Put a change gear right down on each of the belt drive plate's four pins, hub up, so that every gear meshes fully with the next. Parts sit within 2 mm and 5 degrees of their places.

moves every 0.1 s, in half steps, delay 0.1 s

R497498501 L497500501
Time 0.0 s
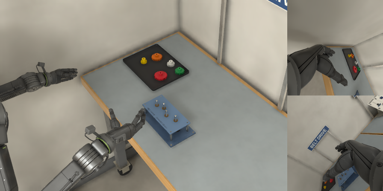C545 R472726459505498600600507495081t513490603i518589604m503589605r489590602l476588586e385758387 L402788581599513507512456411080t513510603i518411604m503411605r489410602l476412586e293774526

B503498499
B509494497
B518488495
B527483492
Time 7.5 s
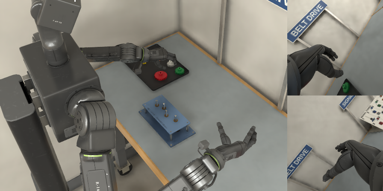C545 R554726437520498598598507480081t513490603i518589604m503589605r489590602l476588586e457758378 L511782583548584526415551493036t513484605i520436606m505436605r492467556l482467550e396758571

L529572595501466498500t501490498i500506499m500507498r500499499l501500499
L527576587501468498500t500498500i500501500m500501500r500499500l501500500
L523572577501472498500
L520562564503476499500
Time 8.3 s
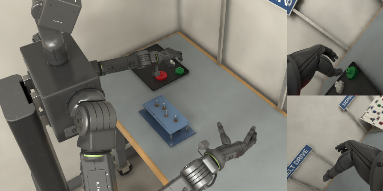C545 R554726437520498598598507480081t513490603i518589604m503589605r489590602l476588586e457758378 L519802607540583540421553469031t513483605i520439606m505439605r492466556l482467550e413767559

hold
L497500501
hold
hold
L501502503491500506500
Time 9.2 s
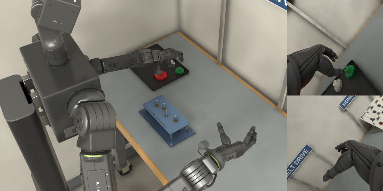C545 R554726437520498598598507480081t513490603i518589604m503589605r489590602l476588586e457758378 L520804608532589532417543464031t513483605i520439606m505439605r492466556l482467550e417762566

L506512513468500530500
L507512511468500530500
L507512511469500528500
L508518510473502526500
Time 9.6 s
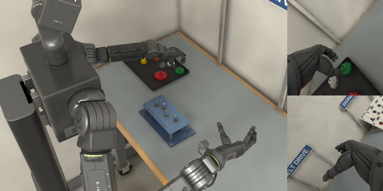C545 R554726437520498598598507480081t513490603i518589604m503589605r489590602l476588586e457758378 L521807610516598515411521458031t513483605i520439606m505439605r492466556l482467550e424754573

L506526509478502521500
L504534505484500514500
L500536500
L498526499
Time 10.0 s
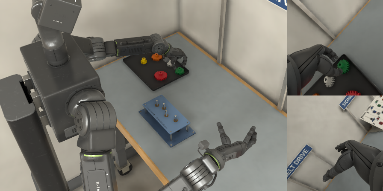C545 R554726437520498598598507480081t513490603i518589604m503589605r489590602l476588586e457758378 L522812611504600502410505457031t513483605i520439606m505439605r492466556l482467550e433750573

hold
hold
hold
hold
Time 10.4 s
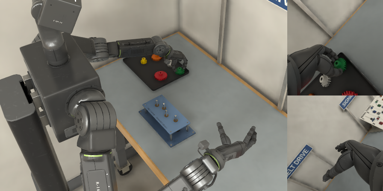C545 R554726437520498598598507480081t513490603i518589604m503589605r489590602l476588586e457758378 L522815611504600502410504457031t513483605i520439606m505439605r492466556l482467550e434750572

Lt500494500i500506500m500506500
Lt500490500m500510500
Lt500495500i500506500m500505500
Lt500496500i500506500m500505500
Lt500498499i500503499m500502499
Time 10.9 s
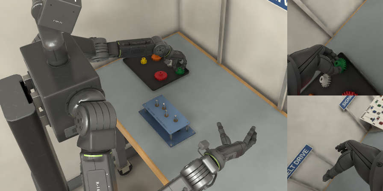C545 R554726437520498598598507480081t513490603i518589604m503589605r489590602l476588586e457758378 L522815611504600502410504457017t513476605i520445606m505446605r492466556l482467550e434750572

Lt500493498i500504499m500505499r500500498l500500499
Lt500499500i500502500m500501500r500501500
Lt500495499i500504499m500502499r500500499
Lt501491497i499506498m500504498r500500498l500500498
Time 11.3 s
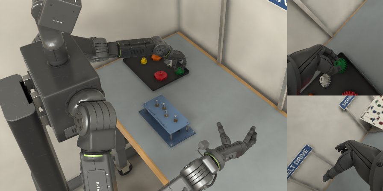C545 R554726437520498598598507480081t513490603i518589604m503589605r489590602l476588586e457758378 L522815611504600502410504457014t513475604i520448606m505448605r492466555l482467549e434750572

Lt501488496i499506498m500505498
Lr500500498l501500498
Lt501489497r500500498l501499498
L498488499i499506498m499505498r500500498
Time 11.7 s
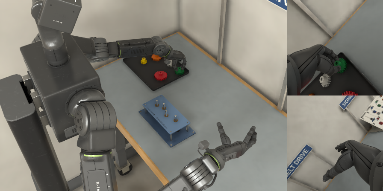C545 R554726437520498598598507480081t513490603i518589604m503589605r489590602l476588586e457758378 L522815611504600502410504457012t513473604i520448605m506449605r492466553l483467547e434750572

L497466498r500500498l500500498
L490446485500502500500
L479432457500506500500r500500498l500500498
L467428428500510500500
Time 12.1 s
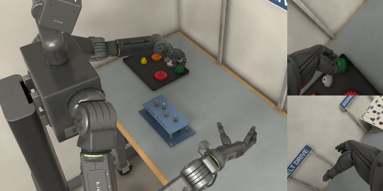C545 R554726437520498598598507480081t513490603i518589604m503589605r489590602l476588586e457758378 L522809609504600502410504457012t513473604i520448605m505449605r492466550l482467545e428751575

L457428406500514500500
L452432394498516499500r500499498l500499499
L451436388497516501500e435498514
L450444383497516501500e443496512
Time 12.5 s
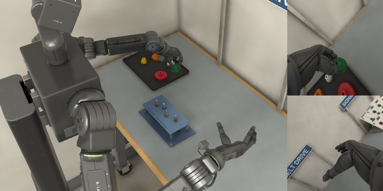C545 R554726437520498598598507480081t513490603i518589604m503589605r489590602l476588586e457758378 L515797594505600502407505464012t513473604i520448605m505449605r492466548l482466544e415752577

L449452380499516502500e450500505
L447466376499516502500e456506499
L445478375497518501500r499499499l500499499e461512490
L444488372497518501500e466516486
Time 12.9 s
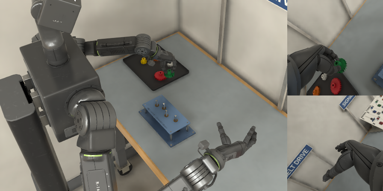C545 R554726437520498598598507480081t513490603i518589604m503589605r489590602l476588586e457758378 L507789574505600502404505473012t513473604i520449605m505449605r492465548l482466543e407753578

L444496372497518501500
L446498378499516502500
L451500388499516502500
L461506411499512502500
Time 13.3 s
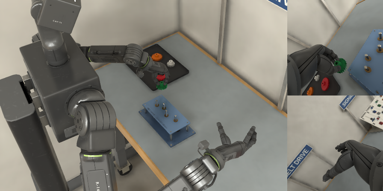C545 R554726437520498598598507480081t513490603i518589604m503589605r489590602l476588586e457758378 L498788553505600502402505482012t513473604i520449605m505449605r491465547l482465542e402756574

L473518437497508501500
L482520464497506501500
L490514482
L494506494
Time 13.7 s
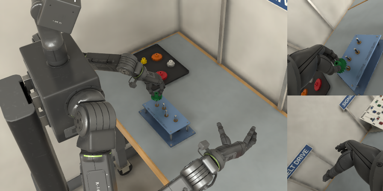C545 R554726437520498598598507480081t513490603i518589604m503589605r489590602l476588586e457758378 L494791543504600501401504487012t513473604i520449605m505449605r491465547l482465542e400759571

hold
hold
hold
L498500499
L498502499
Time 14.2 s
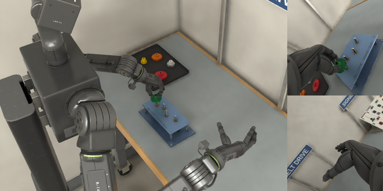C545 R554726437520498598598507480081t513490603i518589604m503589605r489590602l476588586e457758378 L493791542504600500401504488012t513473604i520449605m505449605r491465547l482465542e400759571

L500506500497500501500
L500510500
L499512502
L497514501
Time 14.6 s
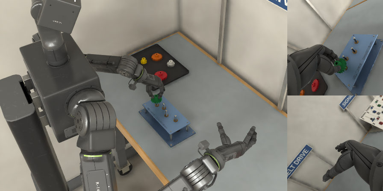C545 R554726437520498598598507480081t513490603i518589604m503589605r489590602l476588586e457758378 L494793542504600499401504488012t513473604i520449605m505449605r491465547l482465542e400759571

L497514501
L498514499
L498514499
L498514499
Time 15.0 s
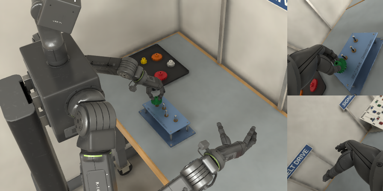C545 R554726437520498598598507480081t513490603i518589604m503589605r489590602l476588586e457758378 L494796542504600499401504488012t513473604i520449605m505449605r491465547l482465542e400759570

L497514501
L496514500
L496514500
L498514499
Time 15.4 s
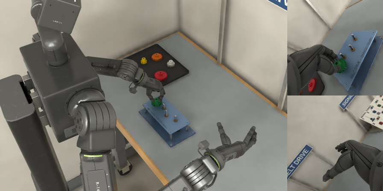C545 R554726437520498598598507480081t513490603i518589604m503589605r489590602l476588586e457758378 L493798542504600499401504488011t513473604i520448605m505449605r491465547l482465542e399760570

L498514499t502490497i498507498r500499500
L498512499
L497510501
hold
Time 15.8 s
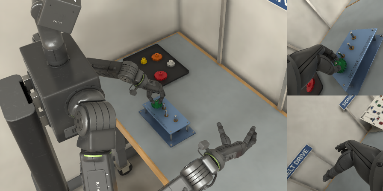C545 R554726437520498598598507480081t513490603i518589604m503589605r489590602l476588586e457758378 L494800542504600499401504488012t513473604i519448605m505449605r491464547l482465542e399760569

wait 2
Lt500495499i500504499m500502499
Lt499500500i500501500m500500501
Lt500501500i500499500m500499500
Lt500501500i499498500m500498500
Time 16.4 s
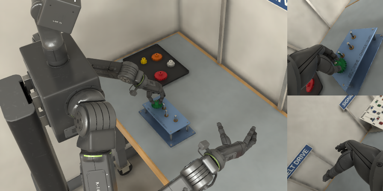C545 R554726437520498598598507480081t513490603i518589604m503589605r489590602l476588586e457758378 L494801542504600499401504488014t513474604i520447606m505448605r491464547l482465542e399760569

Lt500502500i500498500m500498500
Lt500503500i500497500m500497500
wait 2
Lt501502500
hold
L497486501
L497464501
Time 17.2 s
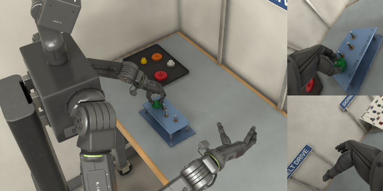C545 R554726437520498598598507480081t513490603i518589604m503589605r489590602l476588586e457758378 L494801542504600499401504488021t514478604i519444606m505445605r491464547l482465542e399760569

L494452517503494499500t499500500m500499500r500500501l500501501
L489452549510484499500r500502505l501502505
L482466583515476498500r500501504l500501503
L478482606521470496500m500499500r500502504l501502503
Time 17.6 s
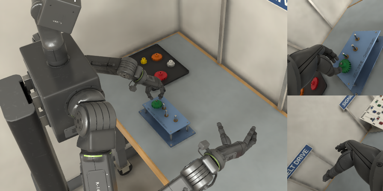C545 R554726437520498598598507480081t513490603i518589604m503589605r489590602l476588586e457758378 L493794547504600502402505483022t513478604i519444606m505444605r491465550l482466545e398758572

L478492618524466496500r500501504l500501504
L477498622524464496500r500501504e472476518
L476500624525464497500r500500502e476478516
L476502624525464497500r500500501e480482514
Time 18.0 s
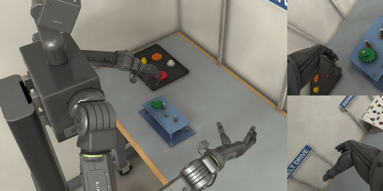C545 R554726437520498598598507480081t513490603i518589604m503589605r489590602l476588586e457758378 L489792567505599516407510465022t513478604i519444606m505443605r491466555l482467549e392754575

L477504622526464495500r500500501e484488507
L477510622525464497500e489494503
L477516622525464497500e496498500
L477522622525464497500
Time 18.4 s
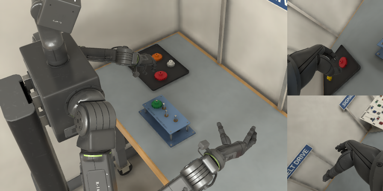C545 R554726437520498598598507480081t513490603i518589604m503589605r489590602l476588586e457758378 L486793589502595530417518448022t513478604i519444606m505443605r491466555l482467550e390752576

L477526622526464495500
L477530619525464497500
L479530616525466497500
L480530610524468496500
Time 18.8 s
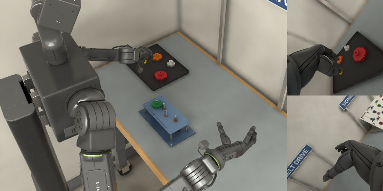C545 R554726437520498598598507480081t513490603i518589604m503589605r489590602l476588586e457758378 L482798610496590543430528435022t513478604i519444606m505443605r491466556l482467550e392754575

L481528596521472496500
L484524579518476497500e531510495
L489518557513482498500
L493510531
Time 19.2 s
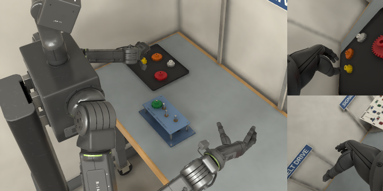C545 R554726437520498598598507480081t513490603i518589604m503589605r489590602l476588586e457758378 L479802627490585552441537428022t513478604i519444606m505443605r491466556l482467550e397756574

hold
hold
hold
L498502503490500497500t500503500i501497500m501497500
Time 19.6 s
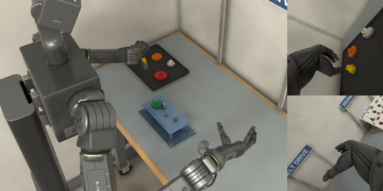C545 R554726437520498598598507480081t513490603i518589604m503589605r489590602l476588586e457758378 L479803629489584553444539427022t513478604i519444606m505443605r491466556l482467550e398756574

L498506508480500495500t500504500i501495500m501495500
L497508512470500491500t500504500
L497510512464502490500m500498500
L496510514460502489500
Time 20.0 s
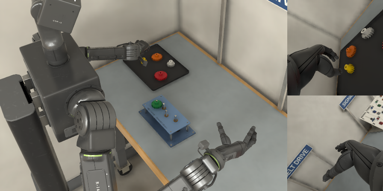C545 R554726437520498598598507480081t513490603i518589604m503589605r489590602l476588586e457758378 L479805631492591540445530422031t513482604i520439606m506438605r491466556l482467550e397754575

L496510514458502488500
L496510514459500487500
L496512514461500488500
L495520511467500489500
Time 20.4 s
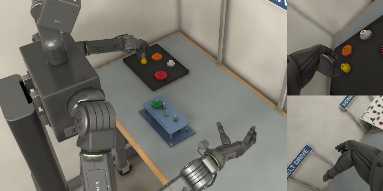C545 R554726437520498598598507480081t513490603i518589604m503589605r489590602l476588586e457758378 L479807632499599517446514417031t513483604i520439606m505438605r491466556l482467550e397751579

L497528510472500492500
L496534507483500494500
L498538503
L498526499
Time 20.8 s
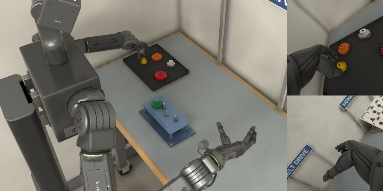C545 R554726437520498598598507480081t513490603i518589604m503589605r489590602l476588586e457758378 L478813634502600504446505416031t513483604i520439606m505438605r491466556l482467550e399751579

L499514497
L498504499500500500500
L498500499
hold
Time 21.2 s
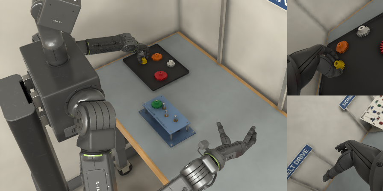C545 R554726437520498598598507480081t513490603i518589604m503589605r489590602l476588586e457758378 L478815633503600504446505416031t513483604i520439606m505438605r491466556l482467550e400751578

hold
Lt500495500i500506500m500505500
Lt500490500m500510500
Lt500495500i500506500m500505500
Lt500496500i499506500m500505500
Lt500497500m500503500
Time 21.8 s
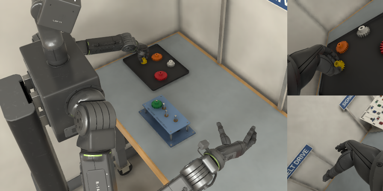C545 R554726437520498598598507480081t513490603i518589604m503589605r489590602l476588586e457758378 L478815633503600504446505416018t513476604i520445606m505446605r491466556l482467550e400751578

hold
Lt500499499i500502499m500501499
Lt500494498i500504498m500502498r500500498l501500499
Lt501490497i499506498m500504498l501500498
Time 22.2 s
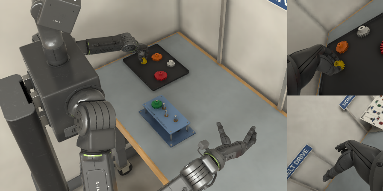C545 R554726437520498598598507480081t513490603i518589604m503589605r489590602l476588586e457758378 L478815633503600504446505416015t513475604i520448605m505448605r491466556l482467550e400751579

Lt501490497r500500497
Lt501490497m499504499l501500498
Li499506498m499505498r500500498l501500498
L499486497r500500498
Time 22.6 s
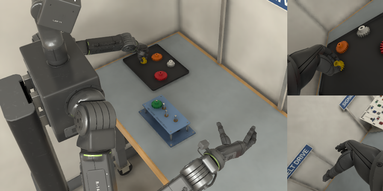C545 R554726437520498598598507480081t513490603i518589604m503589605r489590602l476588586e457758378 L478815633503600504446505416012t512473604i520449605m505448605r492467553l483467547e400751578

L499466497r500500498l500500498
L503448480500504500500
L509438451500512500500m500504499r500500498l500500498
L517436419500520500500
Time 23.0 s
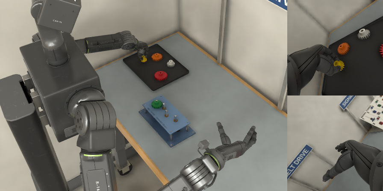C545 R554726437520498598598507480081t513490603i518589604m503589605r489590602l476588586e457758378 L479809632503600504445505417012t512473604i520449605m505449604r492467550l482467545e397749580

L522440394500526500500e467482508
L525444382498528499500r500499498l500499499e474486508
L528446377497528501500e482490506
L529448375497530501500
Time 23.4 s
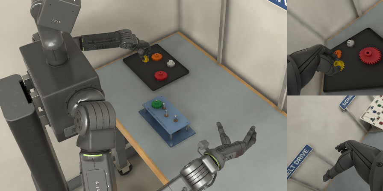C545 R554726437520498598598507480081t513490603i518589604m503589605r489590602l476588586e457758378 L483799615503600505434506425012t512473604i520449605m505449605r492466548l482467544e391747581

L529450372497530501500
L529456372497530501500
L528464370498530499500
L529476368498532499500
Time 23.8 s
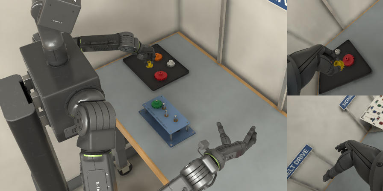C545 R554726437520498598598507480081t513490603i518589604m503589605r489590602l476588586e457758378 L488791593503600503422505438012t512473604i520449605m505449605r492466548l482466543e392748580

L530484366500532500500
L531492364499532502500
L530496366498532499500
L530498366498532499500
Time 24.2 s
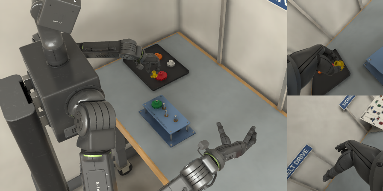C545 R554726437520498598598507480081t513490603i518589604m503589605r489590602l476588586e457758378 L493789571504600503412505453012t512473604i520449605m505449605r492466548l482466543e398754576

L529498368498532499500e550532467
L528498374498530499500
L526498385498528499500
L519504406498522499500
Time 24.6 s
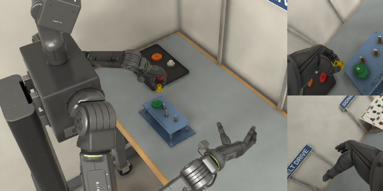C545 R554726437520498598598507480081t513490603i518589604m503589605r489590602l476588586e457758378 L499789548505600502405505470012t512473604i520449605m505449605r492466548l482466543e407760570

L512516435500516500500
L506520464500510500500
hold
hold
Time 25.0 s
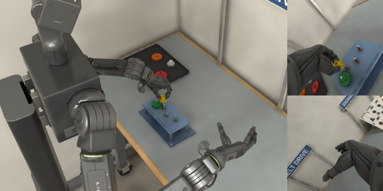C545 R554726437520498598598507480081t513490603i518589604m503589605r489590602l476588586e457758378 L501791537505600502402505479012t512473604i520449605m505449605r492466548l482466543e410763566

hold
hold
L497500501
L497500501498504499500
L497500501498508499500
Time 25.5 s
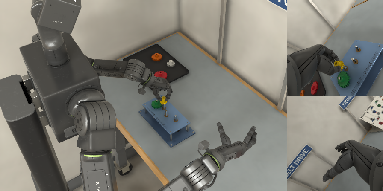C545 R554726437520498598598507480081t513490603i518589604m503589605r489590602l476588586e457758378 L501792537505600501402505480012t512473604i520449605m505449605r492466548l482466543e410763566

L497502501499512502500
L497502501499512502500
L497502498500512500500
L497502498498514499500
